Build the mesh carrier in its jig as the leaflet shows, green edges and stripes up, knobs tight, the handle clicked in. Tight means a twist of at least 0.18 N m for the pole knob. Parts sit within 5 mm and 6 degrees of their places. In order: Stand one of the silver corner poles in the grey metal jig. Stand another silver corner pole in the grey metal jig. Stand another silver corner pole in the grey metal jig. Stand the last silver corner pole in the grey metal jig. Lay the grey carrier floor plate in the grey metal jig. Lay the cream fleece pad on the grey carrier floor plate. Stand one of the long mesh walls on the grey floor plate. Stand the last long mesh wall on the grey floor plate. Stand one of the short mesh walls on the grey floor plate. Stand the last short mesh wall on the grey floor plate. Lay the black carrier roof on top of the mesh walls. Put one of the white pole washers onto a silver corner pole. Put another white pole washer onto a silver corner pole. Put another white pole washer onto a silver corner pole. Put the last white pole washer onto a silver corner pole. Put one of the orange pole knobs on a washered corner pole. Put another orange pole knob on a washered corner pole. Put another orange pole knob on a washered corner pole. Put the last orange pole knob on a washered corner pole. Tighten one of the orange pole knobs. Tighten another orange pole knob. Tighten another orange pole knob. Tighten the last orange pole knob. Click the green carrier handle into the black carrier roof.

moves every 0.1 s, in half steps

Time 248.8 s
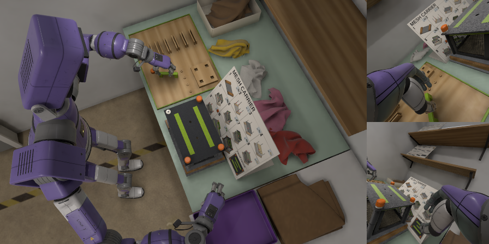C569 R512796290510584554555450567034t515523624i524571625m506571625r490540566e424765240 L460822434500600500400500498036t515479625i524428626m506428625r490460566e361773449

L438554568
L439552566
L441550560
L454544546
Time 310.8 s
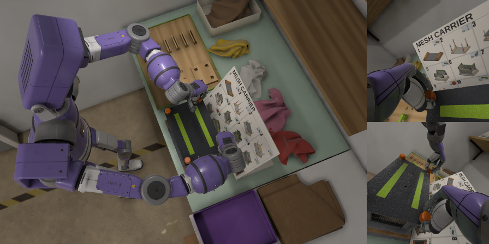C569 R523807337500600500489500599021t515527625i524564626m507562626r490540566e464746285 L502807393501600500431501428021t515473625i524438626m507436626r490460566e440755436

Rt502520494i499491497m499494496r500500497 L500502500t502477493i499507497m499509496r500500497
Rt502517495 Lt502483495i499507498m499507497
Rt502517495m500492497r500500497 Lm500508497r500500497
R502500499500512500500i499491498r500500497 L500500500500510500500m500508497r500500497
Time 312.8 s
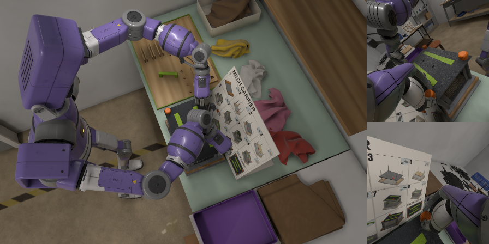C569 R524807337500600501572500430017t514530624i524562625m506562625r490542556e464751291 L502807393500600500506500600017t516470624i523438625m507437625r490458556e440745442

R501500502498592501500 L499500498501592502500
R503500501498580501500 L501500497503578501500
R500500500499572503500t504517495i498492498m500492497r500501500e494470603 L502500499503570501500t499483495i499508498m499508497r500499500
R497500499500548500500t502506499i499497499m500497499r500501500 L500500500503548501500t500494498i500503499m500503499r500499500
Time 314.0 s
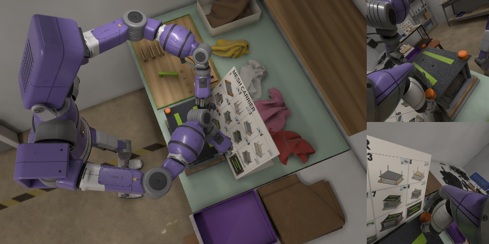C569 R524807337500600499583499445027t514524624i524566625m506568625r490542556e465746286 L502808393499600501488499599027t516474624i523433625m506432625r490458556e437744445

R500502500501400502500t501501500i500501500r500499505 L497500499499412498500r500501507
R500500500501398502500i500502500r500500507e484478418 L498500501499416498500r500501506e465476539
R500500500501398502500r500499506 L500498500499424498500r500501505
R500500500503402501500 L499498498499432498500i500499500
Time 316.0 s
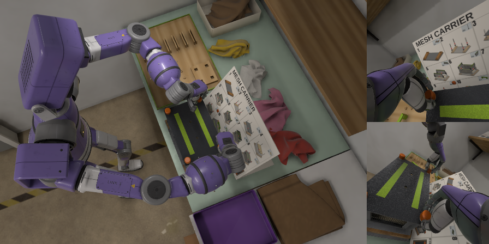C569 R524808337500600500489500599018t515531624i524565625m506563625r490540564e465745284 L502808393500600500431500428022t515474625i524438626m507436625r490460566e440755436

R502500499497552499500i498489497r500500497 L499500498500552500500t501487497r500500497e480480539
R497498499500576500500m499489496e479484411 L500500500500580500500t501487497i499505498m499506498
R496498500502578499500r500500497 L500500500500590500500t500486496i499507497m499507497r500500497
R498500501502574499500 L501500502500594500500t500484495i499508497m499508497r500500497
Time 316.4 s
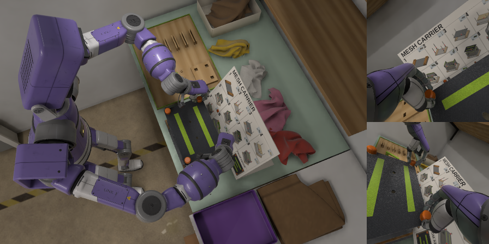C569 R523808336500600499536501593017t514531624i524564625m506563625r490540561e461742269 L502808392500600501404500471019t516471624i524438625m506437625r490460562e434750446

R501500502502570499500t504521493r500501497 L499500503498598501500t501481494i499509497m500509496
R498500501502568499500e497480484 L498500501498596501500t501479493i498510497m500510496r500500497e473460538
R498498501501570502500 L500500500498590501500t501479493
R500500500501574502500r500501498e499514503 L501498502498582501500r500499497
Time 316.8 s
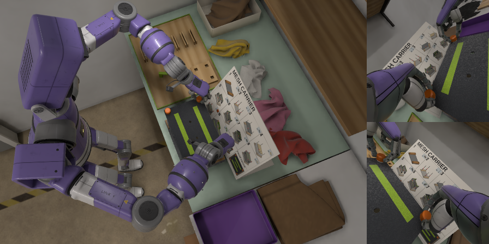C569 R523808337500600499577501563017t514531624i524564625m506562625r490541558e460737265 L502808392499600501408499540018t516470624i523438625m506437625r490460559e428742454

R501500502500586500500 L501498502497576499500i499511497
R501500502499596498500 L501498502497570499500
R503500501499600498500m500490496r499501499e515520555 L503498501500570500500r500499499
R502498499500600500500 L503498501500574500500
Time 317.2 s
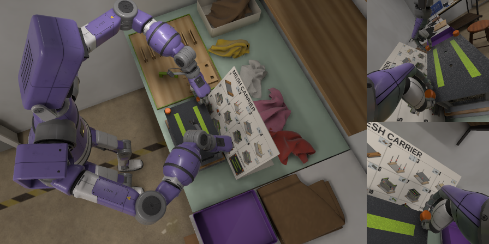C569 R523808337500600500600500501017t514531624i524564625m506562625r490542556e462743272 L502808393500600501442499582018t516470624i524438625m506437625r490459557e430740453

R500500500500602500500 L502500499498584501500
R500500500498604501500e515516596 L500500500498592501500t500479493r500499499
R501500502498606501500e514504607 L500500500500600500500
R503498501498606501500 L502500499500602500500
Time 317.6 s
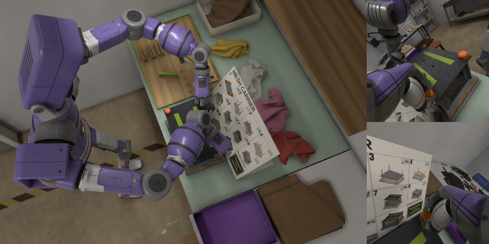C569 R524808337501600501573500431017t513531624i524564625m506562625r489543556e465746291 L502808393500600500506500600018t515470624i524438625m506437625r490457556e440744442

R502498499499596503500t505523492 L502498499501592502500
R500498500499588503500 L501498497503584501500
R500500500498574501500t505516495i499493498m500493497 L502498499502570499500t501485495i498507497m500507497
R497500499498546501500t502505499i500498499m500498499 L500498500503544501500t500496499i499502499m500502499
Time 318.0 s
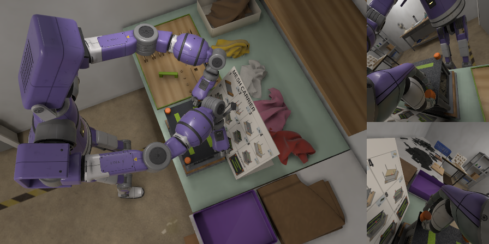C569 R524808337500600500517500401017t512530624i524563625m506562625r489543555e463746313 L502808393500600498563501578018t515470624i524438625m506437625r490457556e451744424

R497500499498514501500t500499500i500501500m500501500 L500498500504514500500t500501500i500499500m500499500
R499500498501476502500t500499500i500501500m500501500 L501498502504476500500t500501500m500499500
R499500498501444502500t500498500i500502500m500502500e516504417 L501500502502446499500t499501500i500498500m500498500e471500563
R497500499500426500500t501498500i500502500m500502500 L500500500502428499500t500502500i500498500m500498500
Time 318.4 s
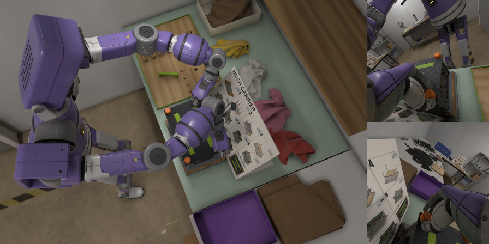C569 R524807337501600500530500405022t512527624i524565625m506564626r489543555e464746308 L502808393500600500552500585022t515473624i524436625m506435625r490457556e450744428

R497502499499412503500t501497500i500503500m500504500 L498500501500414500500t500503500i500497500m500497500
R497502499499402503500e502488394 L499500503500404500500e436500589
R497500499501398502500i500501500m500502500 L499500503499402498500t500501500i500497500r500501502
R497500499501398502500m500501500r500499503 L500500500499404498500m500499500r500501505
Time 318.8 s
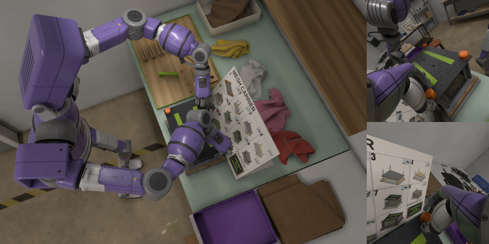C569 R524808337501600499585499448028t513525624i524568625m506568626r489543555e465744285 L502808393500600501486499599028t515475624i524433625m506433625r490457556e437743446

R497500499501398502500t501500500r500499505e484480413 L499500498497412499500r500502506e455478548
R499502498501398502500t502500500r500500506 L500500500497420499500r500502506
R500500500501396502500r501499506 L500498500499426498500r500501505
R500502500501402502500t501501500i500501500r501499505e488476453 L497502497500430500500r500500504
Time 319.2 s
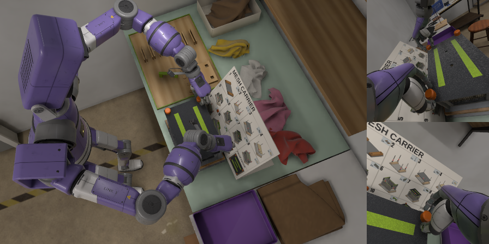C569 R523808337500600499598500522028t514525624i524568625m506568626r489542562e461741269 L502808393499600501431499573028t515475624i524432625m506432625r490460563e430739454

R501498497501412502500r501498504 L499500498500426500500i499500500e485522506
R503498497501422502500 L500500500499420498500
R504496498503430501500e503488501 L503498501499412498500
R504498498502434499500 L502498499501406497500
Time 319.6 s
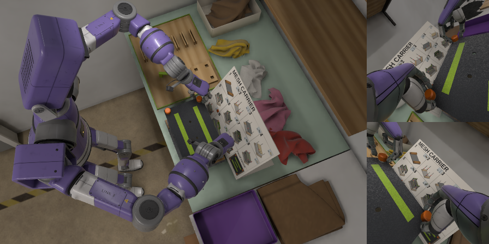C569 R523808337500600498567501574028t515526624i524569625m506568626r490540566e461736266 L501807393499600500402499522028t515475624i523432625m506432625r490459566e428744453

R504498500502436499500 L502500499502408499500
R502502499501434502500 L502502499502412499500
R503500501500424500500 L501500502502410499500e544526442
R503502501500414500500t500501500m501498500 L500500500501408502500t500499500i500501500m500501500e550516435
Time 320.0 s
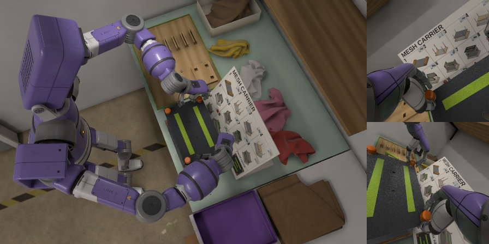C569 R523808336500600499522501598028t515526624i524569625m506568626r490540566e462742272 L502807393501600500411501455028t515475624i523432625m506432625r490459566e436751444

R499500503500432500500t500505500i500496500m501495500 L498500501501430502500t500495500i500505500m500505500
R497502503500466500500m500495500 L498502501503464501500
R500500500500488500500t500505500i500495500m500494500 L498500501503486501500t500495500i500505500m500505500
Rt500500499i500495500m500499499 Lt500501500i500505500m500501500
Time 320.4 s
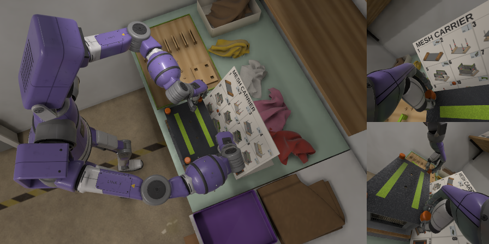C569 R523808337500600500489500599021t515528625i524565625m506564626r490540566e465744284 L502807393501600500431501428022t515472625i523436626m506436626r490459566e441753436

R500500500i500495500 Lt500498500i500501500
Rt501508498i499498499m500496498 L500502500t501489497i500504498m500505498r500500499
Rt502518495i499496498m499492497r500501498 Lt502481494i499506497m500508496r500500497
Rt502520495i499495498m499491497r500500497 Li499507498
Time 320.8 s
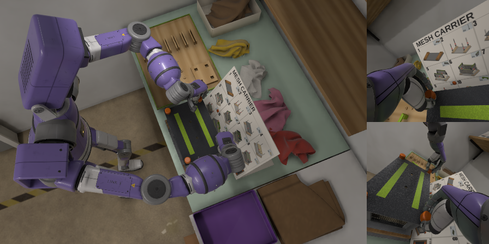C569 R523808337500600500489500599019t515529624i524563625m506563625r490540565e465744284 L502807393500600501431500428019t515471624i524437625m506436625r490459565e441753436

R502500499499510498500 L500500500500512500500t501484495i499508498m499509497r500500497
R502500499497544499500t501516496i499493498m500491497r500500497 L500500500500546500500r500500497e481482537
R499500498498574501500r500500497 L498500501500576500500t501484495i498509497
R497498499502580499500t501517495i498492498m500490497e483474425 L498498501498588501500t500482494i498509497r500500497
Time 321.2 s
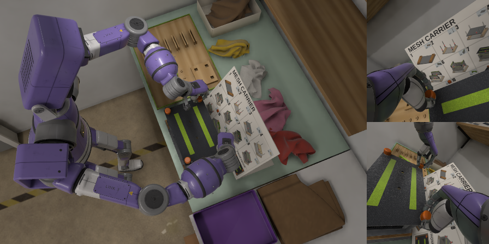C569 R524808336500600498519502598018t515530624i524563625m506563625r490540561e463743274 L502807393500600501412501452018t516470624i524438625m506437625r490459561e437750443

R498500501502574499500t502520493i498491497m500489495r500500497 L498498501498590501500t500479494i498510497m500510496r500499497
R500500500502566499500t503522492i498490497m499487495 L501500502498592501500t500478492i498511496m500511495
R500500500502562499500r500501497 L500500500498594501500r500499498e471464539
R498500501502564499500 L501500502498590501500r500499498
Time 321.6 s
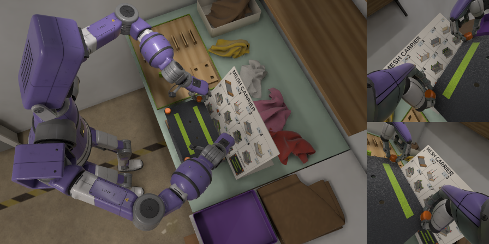C569 R523808337501600499565500576017t514531624i524563625m506563625r490541558e461735266 L501808393499600501402499518018t516470624i523438625m505437625r490458558e429744453

R498500501501564502500 L501500502498580501500
R502498499501570502500r499501499 L501500502498570501500
R503500501500586500500 L502500504500568500500
R503500501499598498500 L502500504500566500500
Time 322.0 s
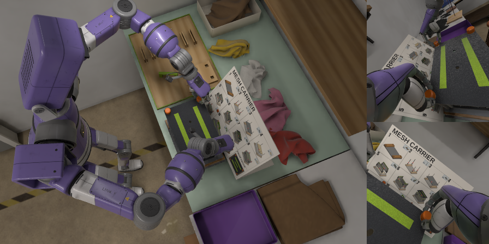C569 R523808337499600500595501531017t514531624i524563625m505563625r490542557e462736268 L502808393500600501427499568018t516470624i523438625m505437625r490458556e429739454

R501498502499600498500r500501499 L501500502498570501500
R501500502499602498500e517520575 L502500499498578501500
R503500501500602500500 L502500499498586501500t499478493m500510496r500499500
R500500500498604501500 L502500499498596501500
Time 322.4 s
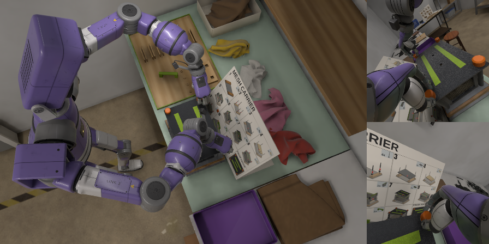C569 R524808337501600501591500458017t514531624i524563625m505563626r490543556e465741282 L502808393500600501475499597018t517470624i523438625m505437625r490457556e435742448

R500500500498606501500e507518606 L502500499500600500500
R500500500498602501500 L501500497501598502500
R500500500498590501500 L501498497501586502500
R498500501500580500500 L501498497501578502500e553488416
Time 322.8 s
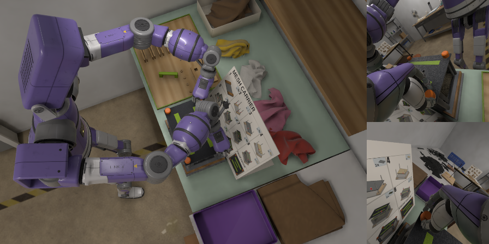C569 R524808337501600500538500408017t514530624i524563625m505562625r490543556e465745304 L502808393500600500544500590018t516470624i523438625m505437625r490457556e448744431

R498498501500564500500t502513496i499495498m500493497 L499500498501562502500t498488497i499506499m500506498
R498498501499536503500t500501500i500499500m500499500 L499500498503536501500t500499500i500501500m500501500
R498498501498500501500t500499500i500501500m500501500 L499500498502502499500t500501500i500499500m500499500
R500500500500462500500t500499500i500502500m500502500 L499502498500466500500t500501500i500498500m500498500
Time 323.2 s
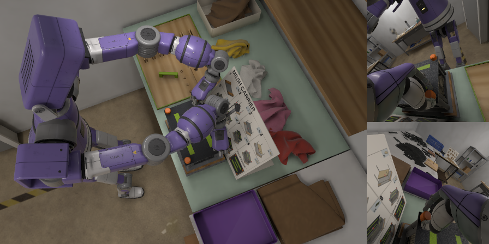C569 R524807337500600499512499401020t514528625i524564625m505563626r490543556e464745315 L502807393500600500566500575020t517472625i523437625m505437625r490457556e452743423

R499500498500438500500t500499500i500502500m500502500e515498413 L500502500501440502500t500501500i500498500m500498500
R497500499500422500500t500498500i500503500m500503500 L500500500500422500500t500502500i500497500m500497500
R498502501501408502500t500497500i500503500m500504500 L499500503500410500500e439498590
R498504501501400502500i500502500m500502500 L499500503500404500500
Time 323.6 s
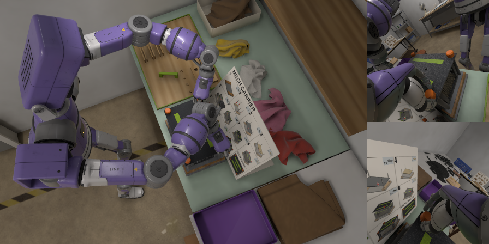C569 R524808337500600499563499423026t514526625i524567625m505567626r490543556e466744295 L502808393500600501518499598025t516474625i523434625m505433625r490457556e443744439

R499500498501396502500m500502500r500499502e494476396 L500500500499400498500i500499500m500499500r500502504
R499500498501398502500r500499505 L499500498499406498500t499500500i500499500
R499500498501398502500t501500500m501501500r500499505 L500500500497414499500r500501505
R500500500503400501500r500499505e483478425 L500500500497426499500i500499500m501499500r500501505
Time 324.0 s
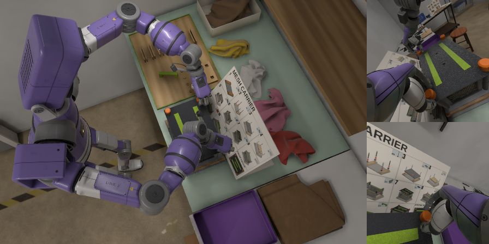C569 R523808337500600498598500480028t514525625i524568625m505568626r490542559e464740275 L502808393499600501457499590027t516475625i523433625m505433625r490459560e432740452

R502498499503398501500r500499505 L500500500499432498500r500501505
R502498499503406501500m500500499r500499505 L499500498500432500500r500501504
R502498499503416501500 L499500498500426500500e487518506
R504498498503428501500e502476495 L500498500499422498500
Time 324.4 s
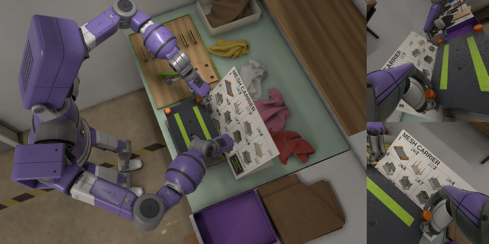C569 R523808337499600499583501556028t515525625i524568625m506569625r490540565e461735266 L501808393499600501413499550028t515475625i523432625m506432625r490460565e429740454

R506498499502434499500 L501498502499414498500
R506496499502438499500 L503498501499406498500
R502500499500438500500 L503500501502408499500
R503500501500432500500 L502500499502410499500
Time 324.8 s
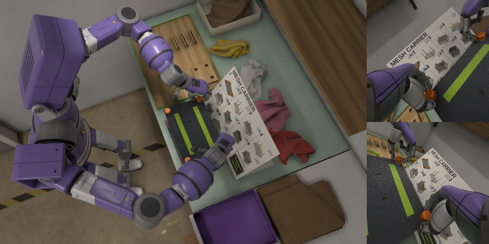C569 R523808336500600499548501588028t515525625i524568625m506569625r490540566e462737267 L502808393500600500401500486028t515475625i523432625m506432625r490460566e431747450

R503500501500420500500 L502502499500408500500e546528439
R502500499500412500500t500502500i500499500m500499500 L500502500501406502500t500497500i500501500m500502500e551516432
R499500503502434499500t500506500i500495500m500496500 L500500500503432501500t500493500i500504500m500505500
R497502503500468500500 L500502500503466501500
